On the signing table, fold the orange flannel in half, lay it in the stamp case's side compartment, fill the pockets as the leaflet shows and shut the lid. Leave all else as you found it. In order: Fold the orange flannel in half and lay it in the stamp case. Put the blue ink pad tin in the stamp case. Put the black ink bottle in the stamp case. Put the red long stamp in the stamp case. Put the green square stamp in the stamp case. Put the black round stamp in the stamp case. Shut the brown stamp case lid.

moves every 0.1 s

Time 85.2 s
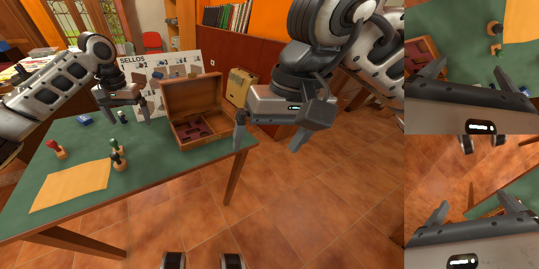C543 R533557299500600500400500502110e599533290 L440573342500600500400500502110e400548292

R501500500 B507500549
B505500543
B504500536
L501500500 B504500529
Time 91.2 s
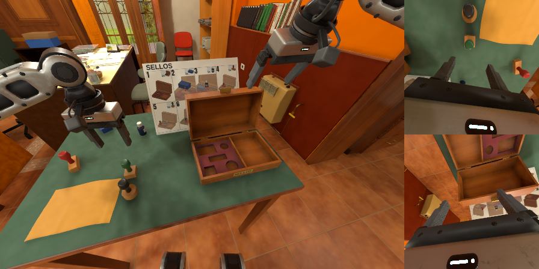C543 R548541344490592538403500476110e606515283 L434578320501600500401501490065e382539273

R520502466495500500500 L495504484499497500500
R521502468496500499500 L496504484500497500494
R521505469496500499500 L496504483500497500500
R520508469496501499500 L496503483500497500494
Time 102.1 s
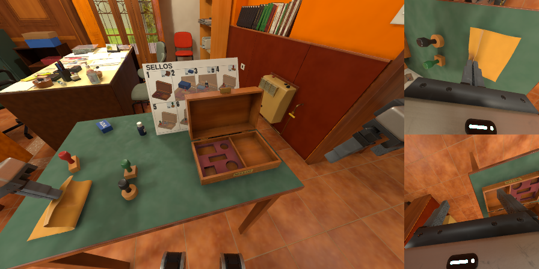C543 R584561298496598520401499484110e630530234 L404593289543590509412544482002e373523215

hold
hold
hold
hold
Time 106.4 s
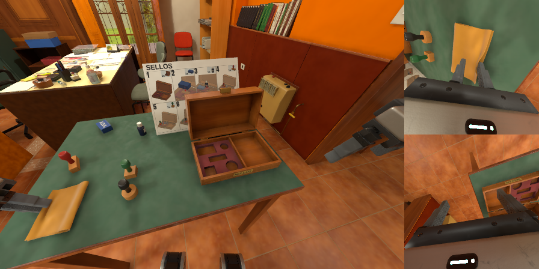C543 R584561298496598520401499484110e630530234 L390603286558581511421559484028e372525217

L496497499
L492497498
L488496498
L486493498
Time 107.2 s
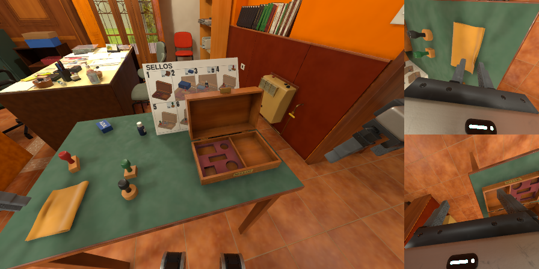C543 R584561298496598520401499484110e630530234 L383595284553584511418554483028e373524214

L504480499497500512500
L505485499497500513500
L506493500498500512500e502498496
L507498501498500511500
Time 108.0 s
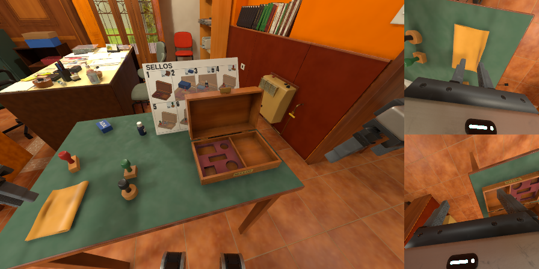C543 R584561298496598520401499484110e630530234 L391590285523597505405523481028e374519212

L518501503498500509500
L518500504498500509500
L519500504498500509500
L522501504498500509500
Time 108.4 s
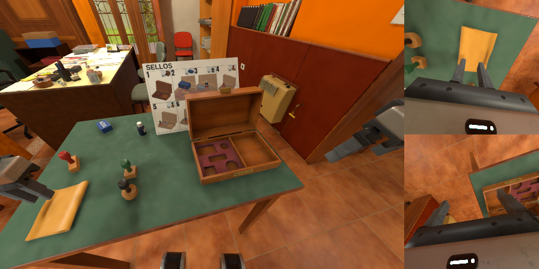C543 R584561298496598520401499484110e630530234 L399590287509600502402509480028e373520217

L523501505498500508500
L519501505499500506500
L514501504499500504500
L508501502500500502500
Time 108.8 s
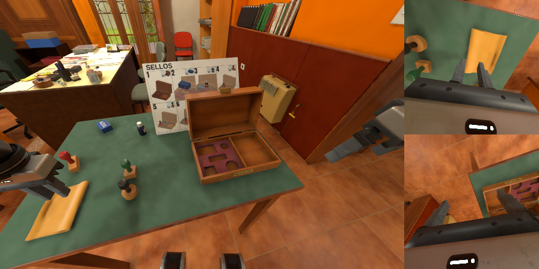C543 R584561298496598520401499484110e630530234 L407591288500600500402500480028e371524226

L503500501500500501500
L500500500
hold
hold
hold
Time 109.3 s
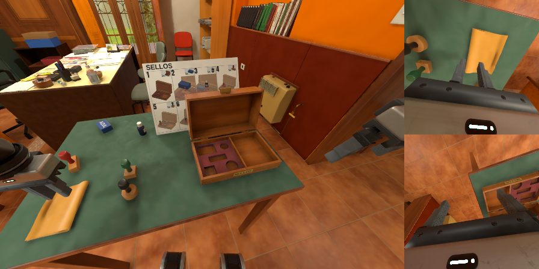C543 R584561298496598520401499484110e630530234 L407591289500600500402500480028e371525227

L500505499
L500510499
L500514500500499500500
L499517501500498500500
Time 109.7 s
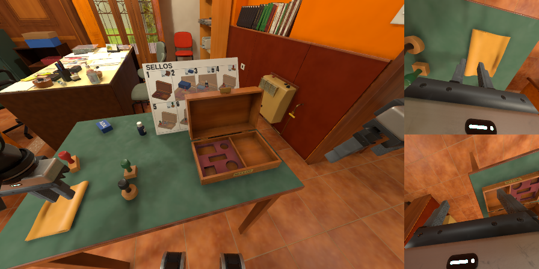C543 R584561298496598520401499484110e630530234 L407595288500600500402500479028e371525228

L499520501
L500520501500499500500
L501520500500498500500
L500519500
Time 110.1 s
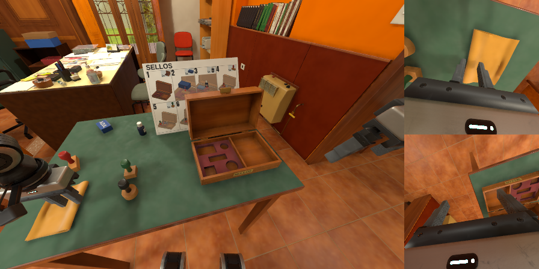C543 R584561298496598520401499484110e630530234 L407604289500600500403500476028e370527230

L501515500
L501510500500499500496
L499506500
L498503500500500500496
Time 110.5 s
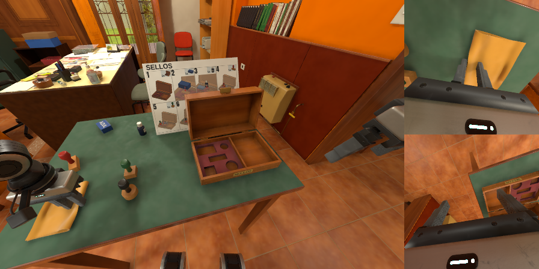C543 R584561298496598520401499484110e630530234 L407608289500600500403500476020e370528232

L497501500
L497501499500500500495
L497502499
L497502499500500500496
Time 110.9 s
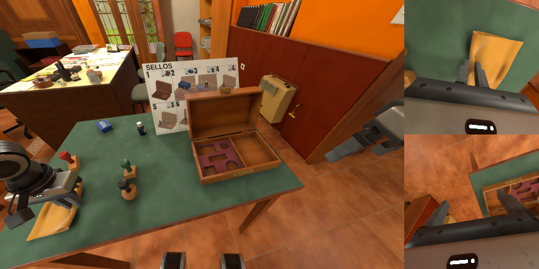C543 R584561298496598520401499484110e630530234 L406608289500600500403500476011e370527232

hold
L497501499500500500497
L496502499
L497502499500500500497
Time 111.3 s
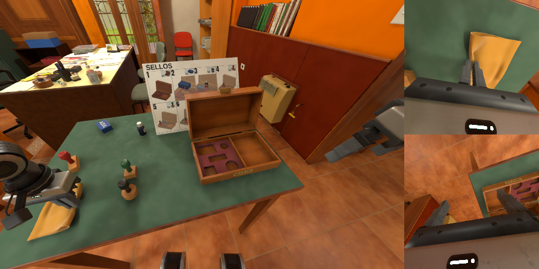C543 R584561298496598520401499484110e630530234 L405608288500600500403500476002e370527231

L497502499
L497502499
L496502499
L496502499
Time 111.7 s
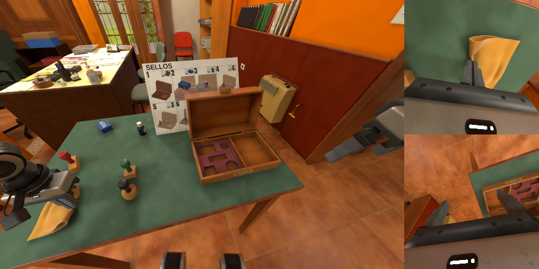C543 R584561298496598520401499484110e630530234 L405608288500600500403501476002e370526230

L496502499499500501490
hold
hold
L497497499
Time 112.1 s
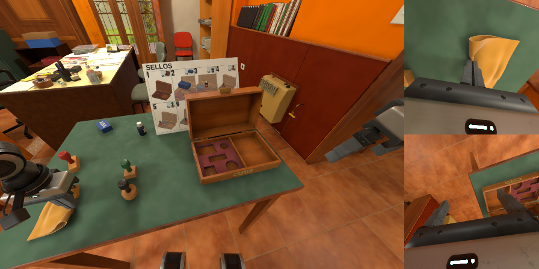C543 R584561298496598520401499484110e630530234 L404608288500600500403500476002e370526230

L496490498500500500500
L496482498
L497476498
L497474498
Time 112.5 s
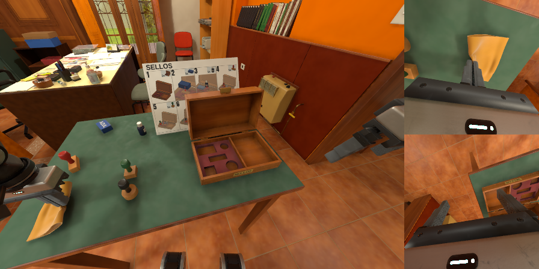C543 R584561298496598520401499484110e630530234 L403599287500600500403500476002e371524226

L498474499e501499489
L499475500e501500493
L501475501e501499497
L503476502e500501500
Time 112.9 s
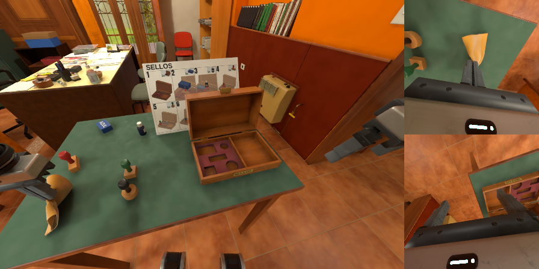C543 R584561297496598520401499484110e630530234 L403588287500600500403500476002e371522223

L504477503500500499500
L506477504
L508477505501500498500
L510477506
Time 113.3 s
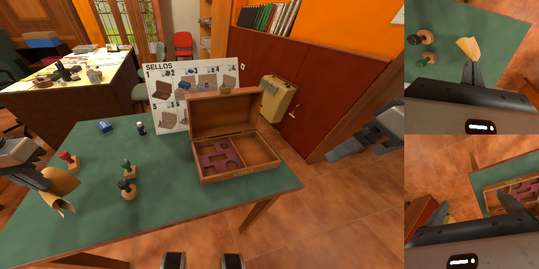C543 R584561298496598520401499484110e630530234 L406578289502600501403502476002e371524224

L510477506500500498500
L511478506500500497500
L512479506
L511482505501500498500
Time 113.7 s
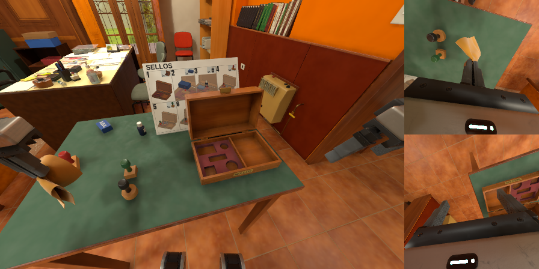C543 R584561298496598520401499484110e630530234 L411568292505600501403505476002e370526230

L509486503
L505493501500500499500
L502498501
hold
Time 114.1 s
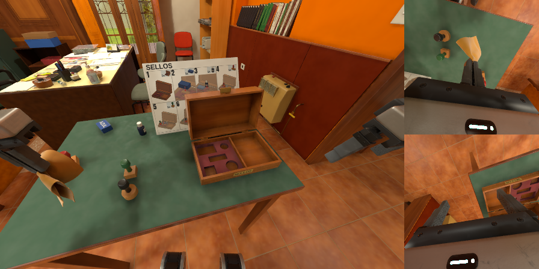C543 R584561298496598520401499484110e630530234 L412566292507600501403507476002e370528233

hold
hold
hold
hold
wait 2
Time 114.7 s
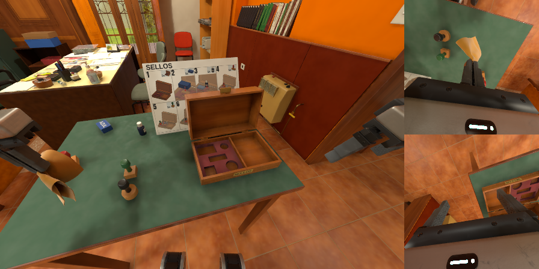C543 R584561298496598520401499484110e630530234 L412566292507600501403507476002e370528233

L506499504
L514496509500500499500
L522493514501500498500
L528492516501500498500
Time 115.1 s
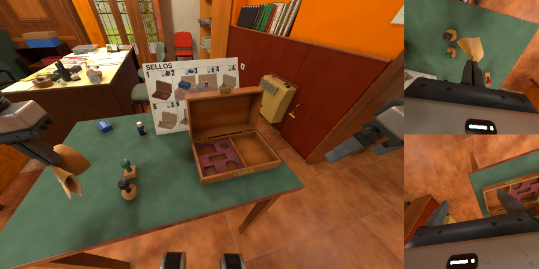C543 R584561298496598520401499484110e630530234 L419564297508600502403509476002e370531241

L531492518501500498500
L532493518500500498500
L532495518500500498500
L532497517501500498500e515503537
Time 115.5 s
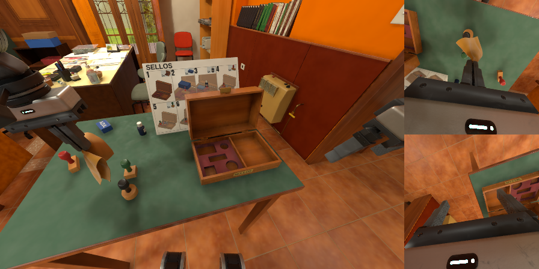C543 R584561297496598520401499484110e630530234 L433561304511599502404511476002e375538261

L532500515501500498500e515496531
L533502514501500498500e513495527
L535505514e518497530
L536506514501500498500e519500529
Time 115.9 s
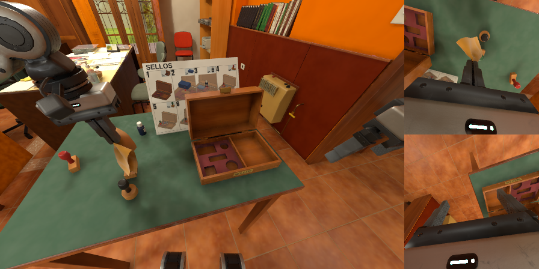C543 R584561298496598520401499484110e630531234 L448562311513599503404513476002e382537275

L536507514
L534508512500500498500
L532508511
L530509510501500499500
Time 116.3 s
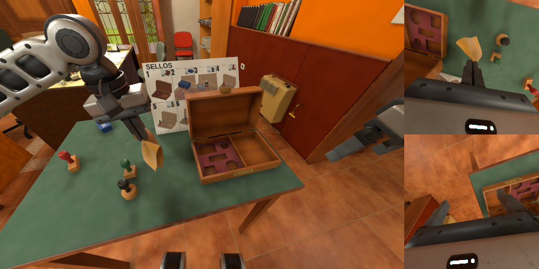C543 R584560298496598520401499484110e630530234 L463565316515599503404515476002e392537286

L530510509501501498500
L529513509
L527515508
L525516507501500499500
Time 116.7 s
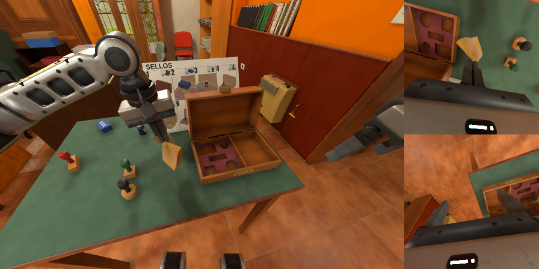C543 R584560298496598520401499484110e630530234 L475571319516599503404516476002e401540294

L525516506
L525516505501500498500
L524516506
L523515507
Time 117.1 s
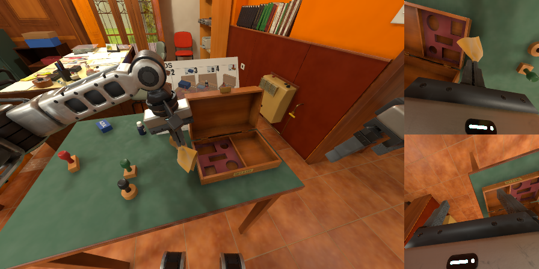C543 R584560298496598520401499484110e630530234 L486578322518598504405518476002e409544298

L524513507500500499500
L524511506
L525509506
L525507506501500499500
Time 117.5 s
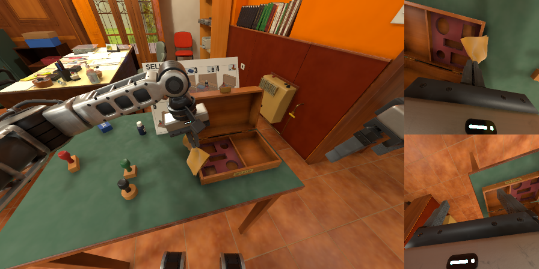C543 R584560298496598520401499484110e630530234 L496583325518598504405519476002e418546302

L525505506
L524505506
L524504506
L524504506500500499500e520497505
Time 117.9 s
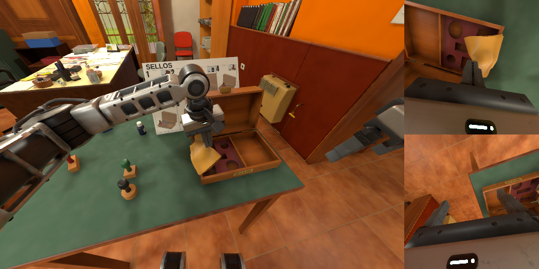C543 R584560298496598520401499484110e630530234 L507585327519598505405519476002e428547305

L523505507
L523506507
L522505506501500499500
L521504506
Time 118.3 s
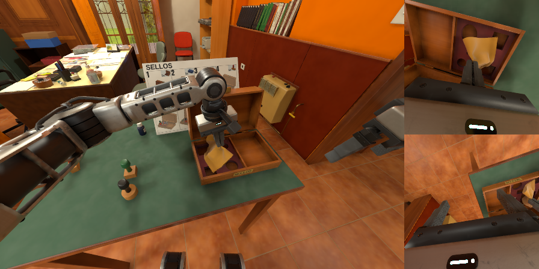C543 R584561298496598520401499484110e630530234 L517587330520598505405520476002e437547306

L521504505500500499500
L522504505500500499500
L522503505
L521503505501500499500
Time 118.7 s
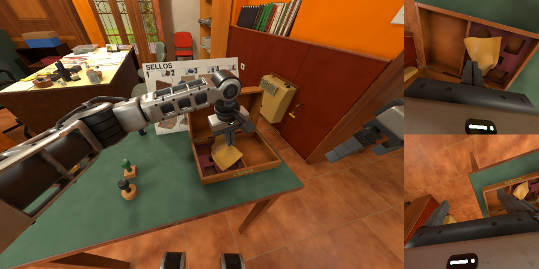C543 R584561297496598520401499484110e630530234 L526589333520598505405521476002e446547307

L520503504
L518503503500500498500
L518503504
L519503505501500499500
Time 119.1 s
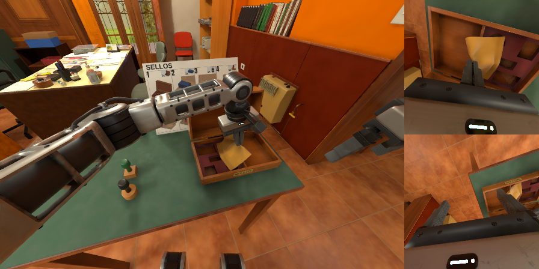C543 R584561298496598520401499484110e630530234 L534591334522597505406523476002e454547306

L519502505501500499500
L517502504
L514501504
L511501503501500499500
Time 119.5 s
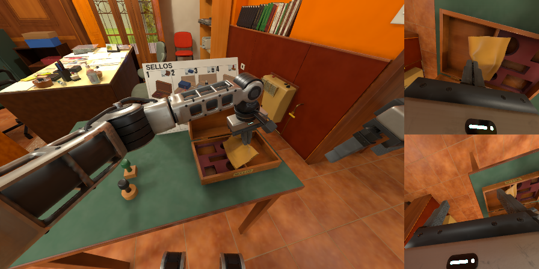C543 R584561298496598520401499484110e630530234 L541591336523597505406523476002e462546305

hold
hold
hold
hold
L502501501
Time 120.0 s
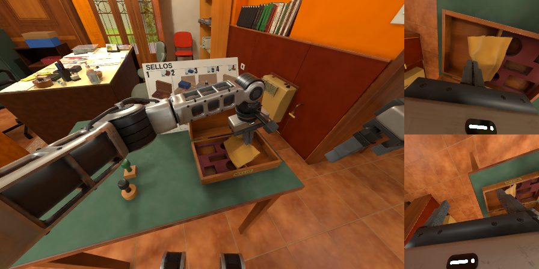C543 R584561298496598520401499484110e630530234 L542591336523597506406524477002e463546305

L505502502
L508503503500500499500
L511504504500500498500
L512505504
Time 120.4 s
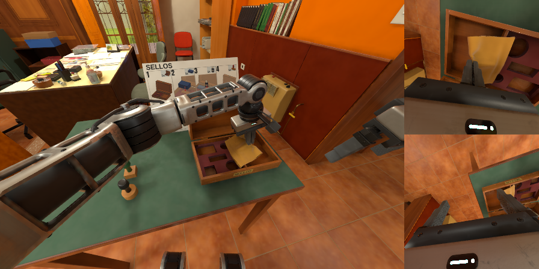C543 R584561298496598520401499484110e630530234 L545593338525597506406525477002e467547303

L512505504501500498500
L511506503
L511507502501500498500
L512507502
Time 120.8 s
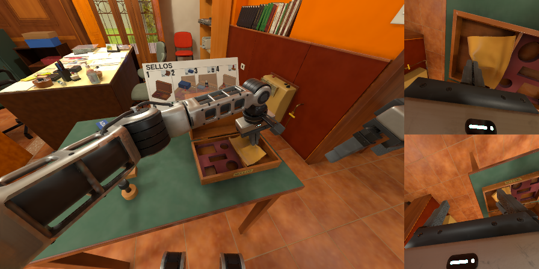C543 R584561298496598520401499484110e630530234 L550595339527596507407528477002e472547302

L514506503501500498500
L513506503501500498500
L510507503500500498500
L507507502500500498500
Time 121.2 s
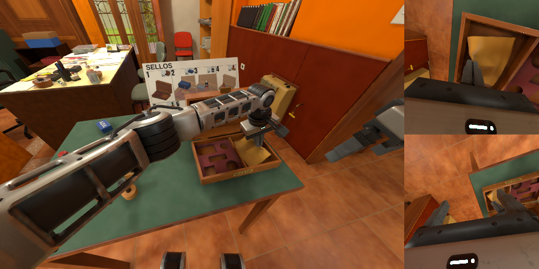C543 R584561298496598520401499484110e630530234 L555598340529595507407530477002e478547299

L504508501
L502510500
L500511500
L500509500
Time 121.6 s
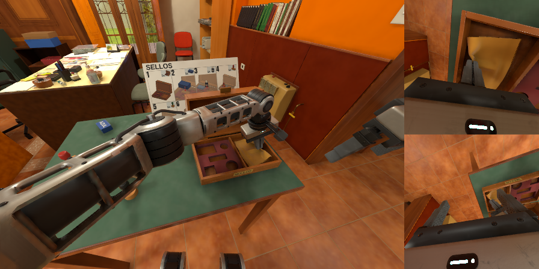C543 R584561298496598520401499484110e630530234 L556602340530595507408531477002e479549298

L499506499
hold
hold
L500501500
